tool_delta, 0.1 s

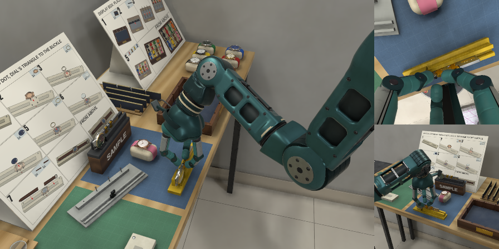R -7 608 621, 0 100 0, 96 0 29, 14, tips 0 -14 152, 15 9 152, -13 7 152. Base. Camera 665, 0 63 78, 100 0 0

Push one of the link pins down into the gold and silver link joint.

R500500499500500500501i501501501m500500500
